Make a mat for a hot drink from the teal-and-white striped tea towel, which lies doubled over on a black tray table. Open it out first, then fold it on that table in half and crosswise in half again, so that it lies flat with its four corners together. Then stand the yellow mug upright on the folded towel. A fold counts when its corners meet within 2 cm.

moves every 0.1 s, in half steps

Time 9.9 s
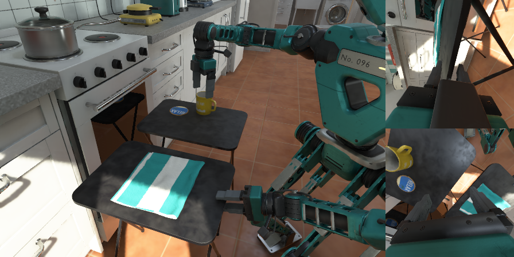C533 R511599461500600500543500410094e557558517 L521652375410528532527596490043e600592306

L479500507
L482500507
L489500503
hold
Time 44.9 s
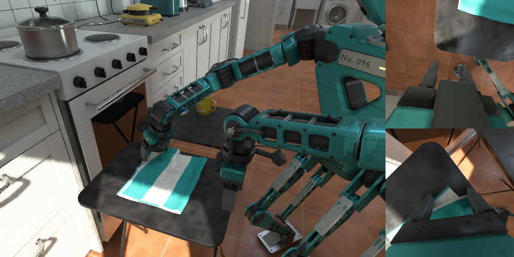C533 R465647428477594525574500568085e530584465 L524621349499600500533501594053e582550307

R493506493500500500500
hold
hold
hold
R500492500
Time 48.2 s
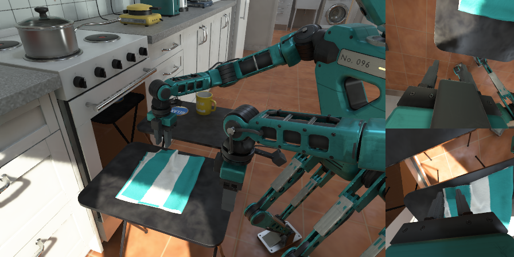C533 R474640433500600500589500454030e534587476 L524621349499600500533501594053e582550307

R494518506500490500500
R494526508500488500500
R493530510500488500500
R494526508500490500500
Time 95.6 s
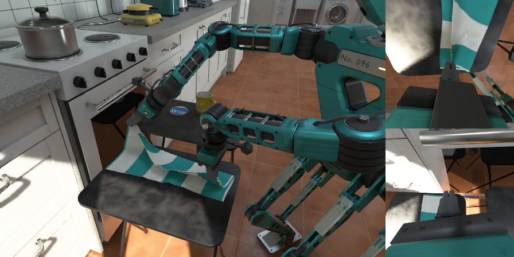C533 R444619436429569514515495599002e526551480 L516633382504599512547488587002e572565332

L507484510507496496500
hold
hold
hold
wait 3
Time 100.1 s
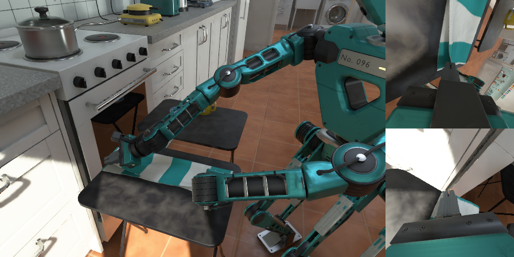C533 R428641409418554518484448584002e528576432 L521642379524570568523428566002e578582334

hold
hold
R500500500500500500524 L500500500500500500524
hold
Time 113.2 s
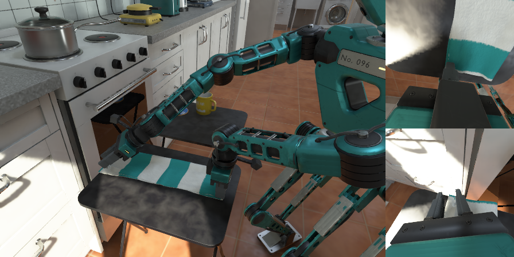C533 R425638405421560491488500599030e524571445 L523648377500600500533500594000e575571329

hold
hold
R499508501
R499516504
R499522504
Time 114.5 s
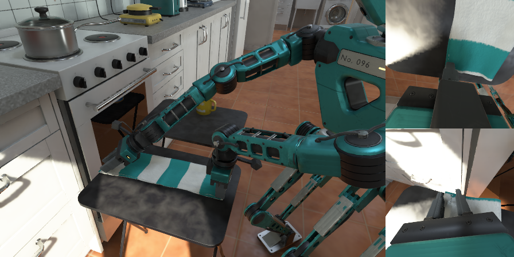C533 R425645407421560491488500599030e527577441 L523648377500600500533500594000e575571329

hold
R500500500500500500470
hold
hold
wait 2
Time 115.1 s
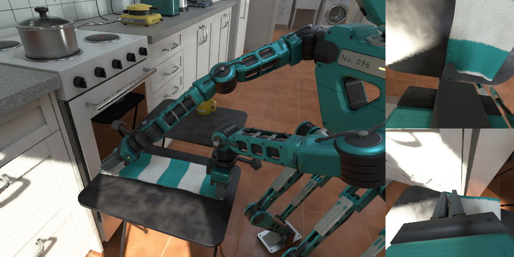C533 R425645407421560491488500599008e527577441 L523648377500600500533500594000e575571329

hold
hold
hold
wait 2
R501492501
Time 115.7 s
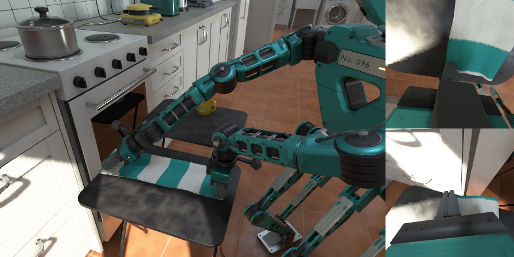C533 R425645407421560491488500599002e527577441 L523648377500600500533500594000e575571329

R503484506
R506476509
R508468509
R511464514500502500500e486456542
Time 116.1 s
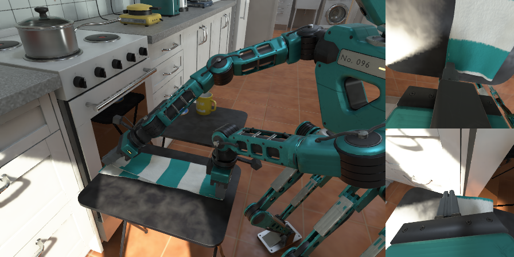C533 R426640409420560491488500599002e524571449 L523648377500600500533500594000e575571329

R514460517501504499500e489458542
R517458520503504497500e491456542
R518456521503506497500e496456541
R520456523503506497500e497462540
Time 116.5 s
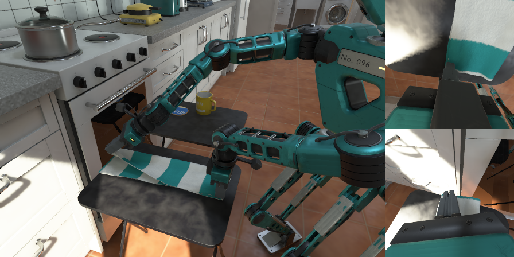C533 R430630413421561494492498600002e522561459 L523648377500600500533500594000e575571329

R520460520503506497500
R518464518500506497500
R516468516500504497500
R513476513501504499500
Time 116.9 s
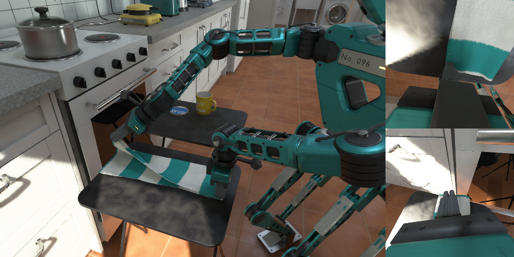C533 R434622417422562498495498600002e522555467 L523648377500600500533500594000e575571330

R511482509501504499500
R506490506
hold
hold
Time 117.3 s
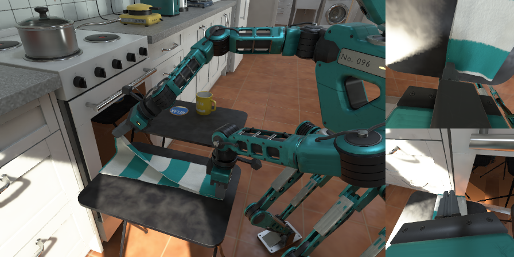C533 R436619418422563499497497600002e522553469 L523648377500600500533500594000e575571330

hold
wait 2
R492504491500498500500
R485506482499494501500
R479512473500490503500
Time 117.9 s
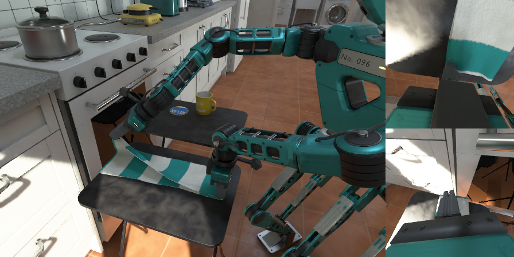C533 R433620416422562497494498600002e522554466 L523648377500600500533500594000e575571330

R476516470500490503500
R476524470499490501500
R479530473497490503500
R480534474499492504500
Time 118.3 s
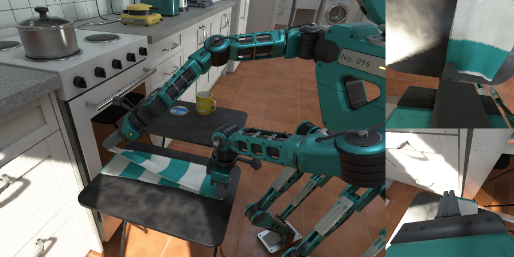C533 R428626409421561490486498599002e521559459 L523648377500600500533500594000e575571330

R482536476500492503500
R486536480499492501500
R489536486499492501500
R490534487499494501500
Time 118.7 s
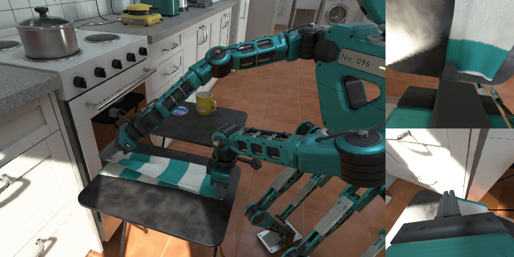C533 R425634405421560485480499598002e523566450 L523648377500600500533500594000e575571330

R490532487500494503500
R493530490
R494528494499498501500
R494524494500498500500
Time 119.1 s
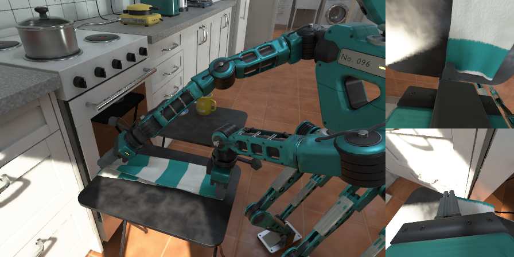C533 R424641403421559483478499597002e525574443 L523648377500600500533500594000e575571330

R496520496
R497514497
R497512500
R499508501e513518476
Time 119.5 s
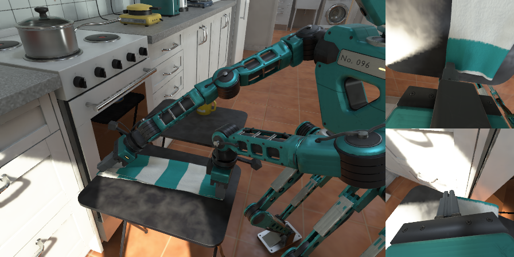C533 R423644403421559483477499597002e529579436 L523648377500600500533500594000e575571329

R499504501499500501500e511510480
Re504502493
hold
hold
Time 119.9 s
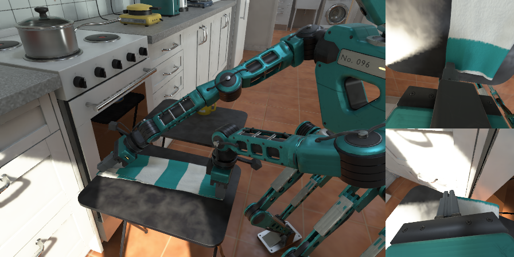C533 R423644403421559482477499597002e530581433 L523648377500600500533500594000e575571329

hold
L500496500
R500500500 L500490500
hold
L499496501
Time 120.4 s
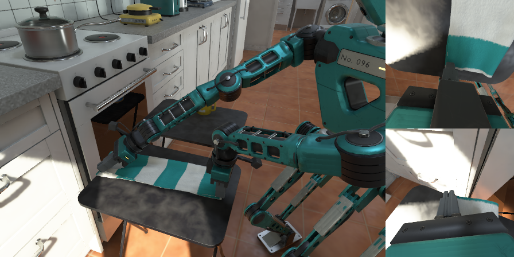C533 R423644403421559482477499597002e530581434 L523647377500600500533500594000e575571329

hold
hold
L500488500499500501528
L499480501
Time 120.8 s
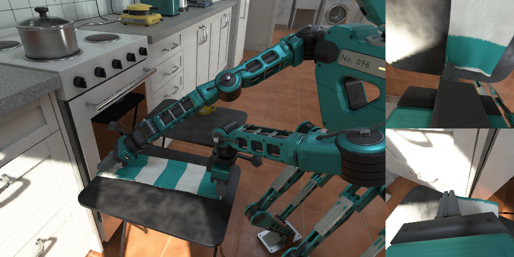C533 R423644403421559482477499597002e530581434 L522645377499600499533501594000e574570329

L499480501500500500500
L499486501
L500492500
hold
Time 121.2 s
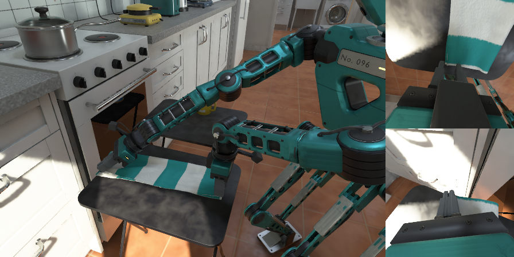C533 R423644403421559482477499597002e530581434 L522643377499600500533501594028e574568328

hold
hold
hold
R500500500500500500520
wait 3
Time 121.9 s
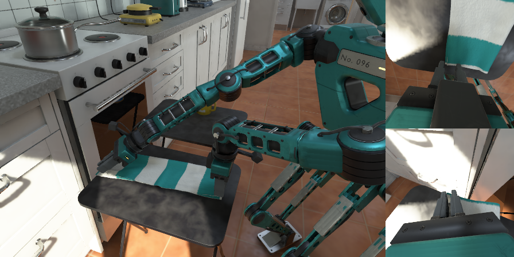C533 R423644403421559482477499597016e530581434 L522643377499600500533501594028e574568328

hold
hold
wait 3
R500498500
R499490496e487484518
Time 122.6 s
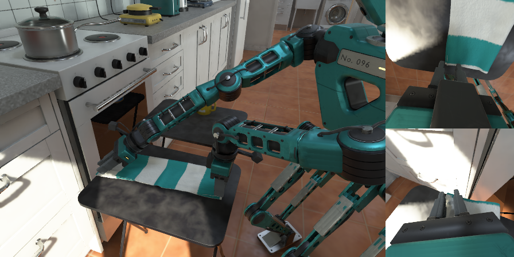C533 R423644403421559482477499597022e530581434 L522643377500600500533501594028e574568328

R500480497e474462540
R504482507500500500500e474456545
R507486510e481466538
R504490504 L500500500
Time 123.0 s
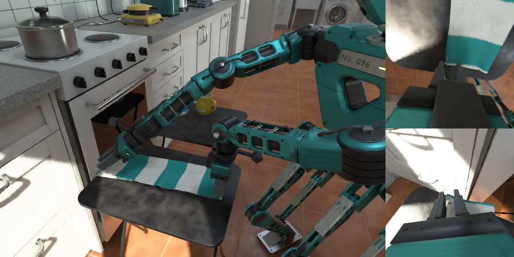C533 R424640404421559483477498597022e525573442 L522643377499600500533501594028e574568328

hold
hold
hold
R504500504500502500478 L501500513500498500500
R508500509500504500500 L503502528500494500500
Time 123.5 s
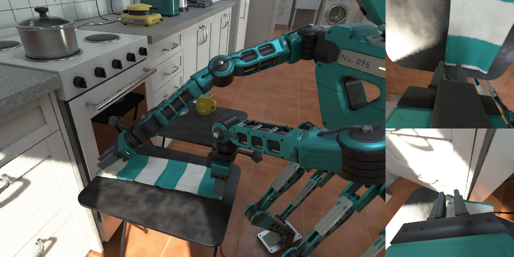C533 R424640404421559483478499597022e524572444 L522643377499600500533501594028e574568329

R511500511499508499500 L506504540500492500500
R513500513499508499500 L507506544500490500500
R511500511497508500500 L507508538500492500500
R508502511 L506512528500494500500e497500520
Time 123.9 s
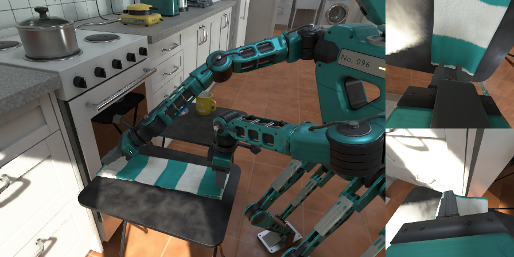C533 R427640407420559487484500599000e523569449 L524644387500600499526501596028e573570335

R506502506500502500500 L501516516
L499518507
L500518503
L500514503
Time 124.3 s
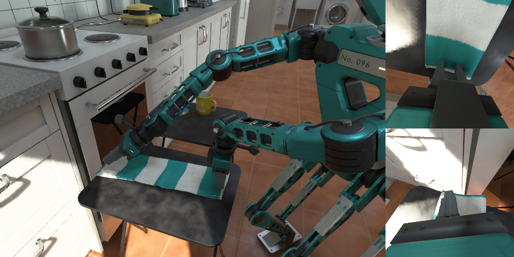C533 R427640407420559488485500599000e523569450 L524648389500600499525501597028e573571338

L507508501
L514502497
L520502494
L521502493
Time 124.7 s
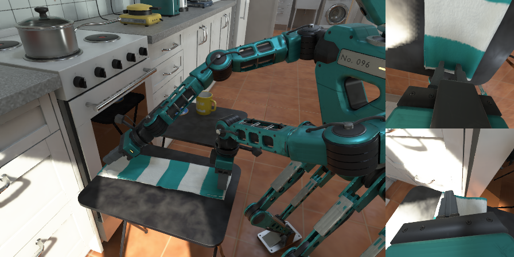C533 R427640407420559488485500599000e523569450 L526648389499600500525501597028e573572336

L520502494
L516502496
L510502496
hold
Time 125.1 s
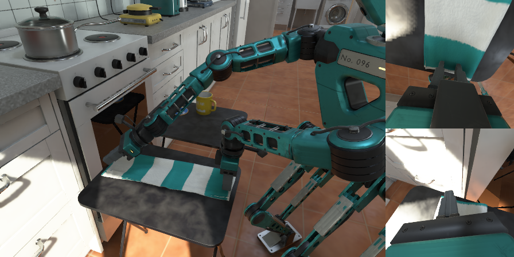C533 R427640407420559488485500599000e523569450 L530648388499600500525500597028e574572333

hold
hold
R500508500
R501518501500502503500
R501522499
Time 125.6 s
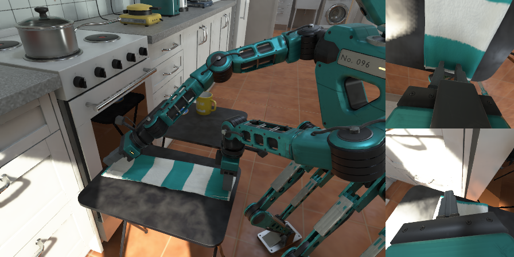C533 R427642407420558488485500599000e524571449 L530648388500600500525501597028e574572333

R499520496
R496512490
R496506482
R494502480
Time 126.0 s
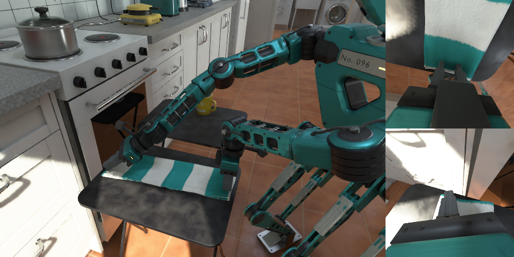C533 R427644405419558488486500599000e525575444 L530648388500600500525501597028e574572333

R496504482
R496504487
R499506493
R500506497
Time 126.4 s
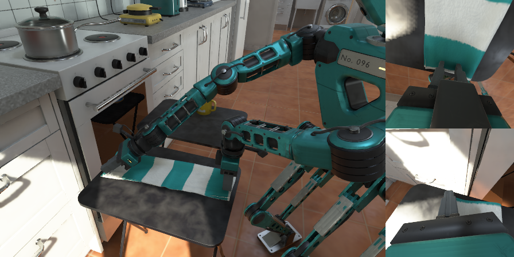C533 R426645402419558488486500599000e527577439 L530648388500600500525501597028e574572333

hold
R501502499 L500502500
R504498499
R510496499
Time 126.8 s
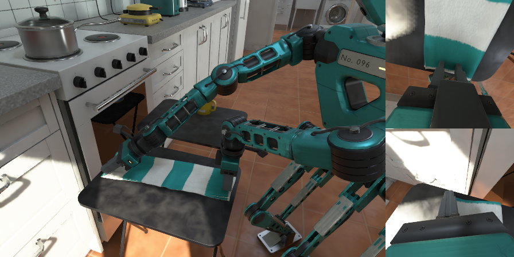C533 R426645402419558488485500599000e527577439 L530648388500600500525501597028e574572333

R511492497
R508496497
R508504497
R506510500
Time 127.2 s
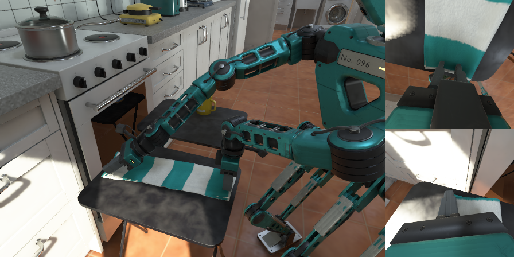C533 R429645401419558488486500599000e526575442 L530648388500600500525501597028e574572333

R501508501
hold
R501498499
R506488500
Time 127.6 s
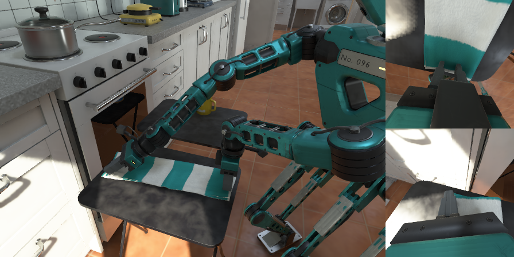C533 R429645401419558488486500599000e526575442 L530648388500600500525501597028e574572333

R508476503500502500500
R516464504499510493500
R528458506499518484500
R540456509500524480500e486444520
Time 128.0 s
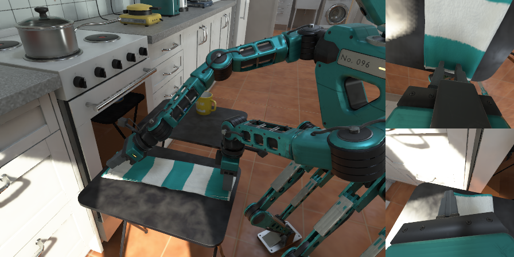C533 R433638402422562494493501600000e523567449 L530648388500600500525501597028e574572333

R545456509501526476500e489446511
R541460507501524479500e493458507
R533468507500522483500e496468501
R518482504500514489500e499482499
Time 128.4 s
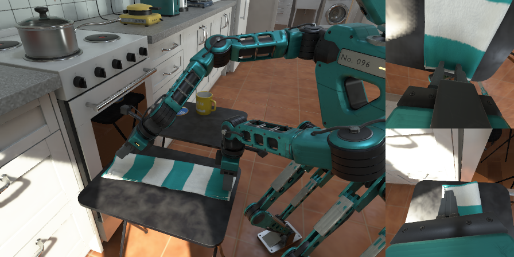C533 R442629404432573507511501599000e521557451 L530648388500600499525501597028e574572333

R506494500
hold
hold
R492516494501492507500
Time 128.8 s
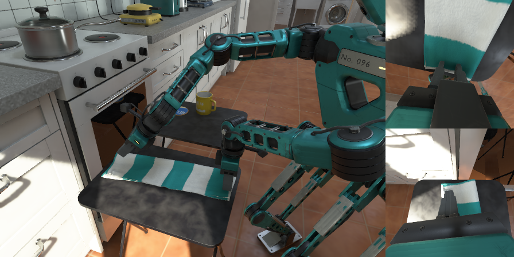C533 R443629404434574509513500599000e521556451 L530648388500600500525501597028e574571333

R482532490500484514500
R477544489500478520500
R475546486500476523500
R476546484499478521500
